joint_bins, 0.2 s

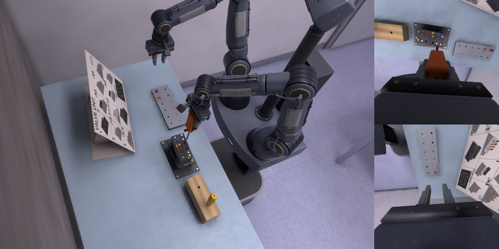R joints 22 4 14 102 -22 72 -91, 383 -337 289, 0 0 -100, 100 -1 0, 29. L joints -68 31 -32 102 -1 61 41, 356 -25 262, 4 0 -100, 3 -100 0, 42. Torso joints 596. Base. Camera 773 490 1349, -30 -40 -86, -90 42 12

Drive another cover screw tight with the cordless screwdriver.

128 128 128 128 128 128 128 68 129 130 129 131 129 123 127 75 128 128 128 128
